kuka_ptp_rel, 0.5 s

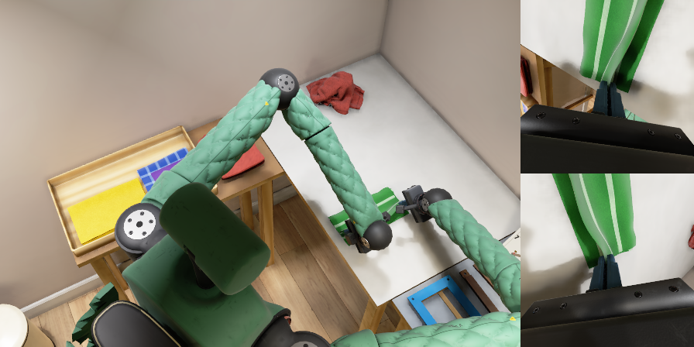R joints 88 42 -111 100 93 -35 -108, 813 -94 45, 19 52 -83, 27 79 55, 3. L joints 97 8 -124 111 -100 90 -96, 610 -20 44, 20 52 -83, -27 -78 -56, 3. Torso joints 701. Base. Camera -187 -426 1620, 41 40 -82, 67 -74 -4

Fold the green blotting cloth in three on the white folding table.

R: PTP_REL {A1 -0.66, A2 0.39, A3 0.22, A4 -0.02, A5 0.16, A6 0.85, A7 -0.79}
R: GRIP(0.0)
L: PTP_REL {A1 -0.37, A2 -0.63, A3 -0.24, A4 -0.49, A5 -0.03, A6 0.39, A7 0.29}
L: GRIP(0.0)
